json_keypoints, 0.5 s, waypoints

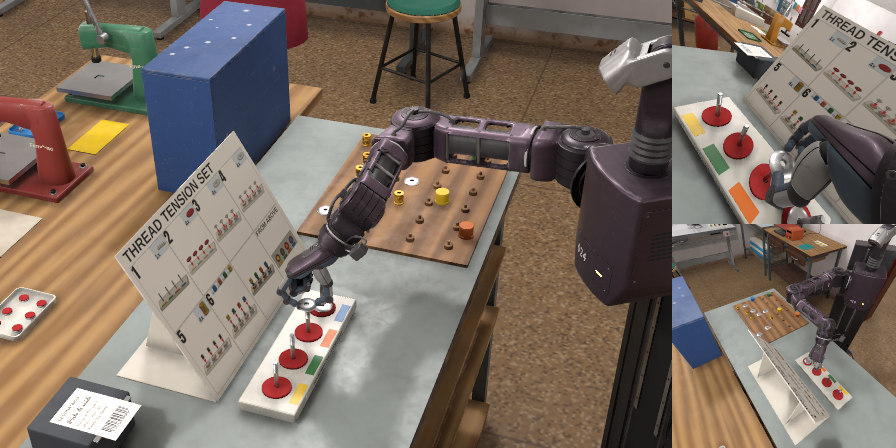R 586 -118 86, 5 20 -98, 97 -24 0, 19, tips 14 18 91, 14 60 92, 5 38 53, -8 36 47, -19 35 43. Base. Camera 834 1130 1127, -19 -80 -57, -97 25 -2
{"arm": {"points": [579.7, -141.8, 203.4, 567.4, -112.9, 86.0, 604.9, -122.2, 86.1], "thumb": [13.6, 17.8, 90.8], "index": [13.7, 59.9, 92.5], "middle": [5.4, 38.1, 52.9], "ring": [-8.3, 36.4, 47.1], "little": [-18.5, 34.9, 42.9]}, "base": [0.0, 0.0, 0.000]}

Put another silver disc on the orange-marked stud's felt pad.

{"arm": {"points": [579.5, -141.2, 195.1, 574.4, -114.1, 77.7, 597.6, -119.8, 77.8], "thumb": [13.1, 23.4, 88.2], "index": [14.8, 52.3, 89.4], "middle": [5.5, 37.3, 53.6], "ring": [-8.4, 35.8, 47.6], "little": [-18.1, 35.0, 43.8]}, "base": [-0.1, 0.0, 0.000]}
